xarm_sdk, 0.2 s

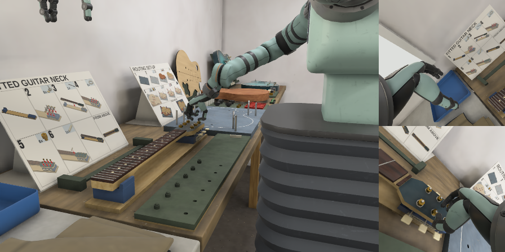R 441 -330 62, 1 0 -100, 99 -16 1, 9, tips 14 24 91, 15 55 92, 6 37 62. L 501 254 389, 0 0 -100, -100 0 0, 70, tips 12 2 105, 18 -80 105, 3 -81 105. Base. Camera 77 774 329, 32 -92 -24, -94 -33 0
right.set_servo_cartesian([441.0, -329.8, 62.1, 179.7, -0.1, 80.8])
right.set_gripper_position(94)
right.move_thumb(14.3, 24.3, 90.5)
right.move_index(14.8, 54.6, 91.5)
right.move_middle(5.6, 37.0, 62.1)
left.set_servo_cartesian([501.1, 253.8, 389.0, -179.8, -0.1, -90.2])
left.set_gripper_position(736)
left.move_thumb(12.2, 2.0, 104.7)
left.move_index(17.5, -80.2, 105.3)
left.move_middle(3.4, -80.6, 105.4)
base.move(0.0, 0.0, 0.0)

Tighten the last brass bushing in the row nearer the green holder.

right.set_servo_cartesian([441.7, -333.2, 63.4, 179.8, -0.1, 89.6])
right.set_gripper_position(96)
right.move_thumb(14.0, 23.9, 90.3)
right.move_index(14.8, 54.8, 92.0)
right.move_middle(5.6, 37.0, 61.7)
left.set_servo_cartesian([501.3, 253.9, 389.3, -179.8, -0.1, -90.2])
left.move_thumb(12.3, 2.0, 104.8)
left.move_index(17.5, -80.3, 105.3)
left.move_middle(3.4, -80.8, 105.4)
